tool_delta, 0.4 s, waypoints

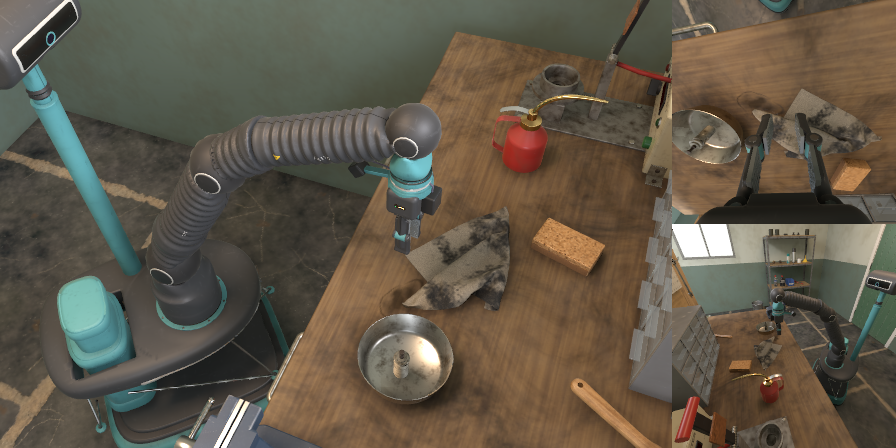R 75 883 664, 0 100 -5, 49 4 87, 28. Camera 1804, -4 78 62, 100 5 0

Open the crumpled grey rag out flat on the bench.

R512524485495498488500
